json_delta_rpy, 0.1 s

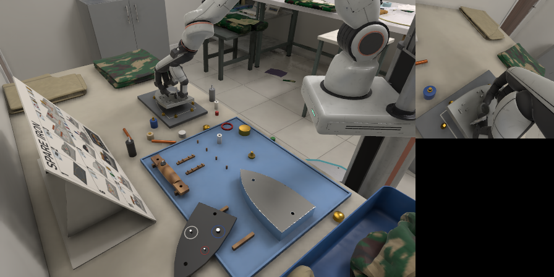R 684 15 50, -6 7 -100, 87 -49 -9, 10, tips 25 44 155, 26 86 157, 9 64 89, -14 61 79, -31 59 72. Base. Camera 475 902 551, 7 -79 -61, -100 -8 -2

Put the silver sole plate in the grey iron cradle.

{"arm": {"position": {"x": -0.3, "y": 0.7, "z": -2.1}, "rotation": {"roll": -0.7, "pitch": -0.7, "yaw": 0.0}, "grip": 0.00}}
